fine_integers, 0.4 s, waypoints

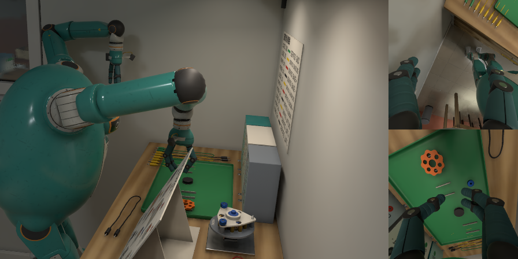R 385 -140 116, 0 0 -100, -73 68 -1, 30, tips 0 -24 146, 12 23 147, -12 23 146. L 253 376 299, 0 0 -100, 0 -100 0, 126, tips 0 75 145, 12 -74 147, -12 -74 147. Base. Camera -59 -1386 691, 35 88 -31, 94 -34 7
38530,-14017,11603,-12489,28809,-85,2991,0,-2412,14561,1152,2303,14668,-1151,2274,14612,25262,37574,29877,-31399,1,-41,12610,0,7514,14545,1152,-7402,14657,-1151,-7402,14656,0,0,0

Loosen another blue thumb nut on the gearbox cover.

44734,-25583,17150,-6456,30765,-21,3015,0,-2371,14554,1152,2321,14668,-1151,2230,14608,25257,37560,29857,-31390,1,-31,12610,0,7514,14545,1152,-7402,14657,-1151,-7402,14656,-19,5,-1
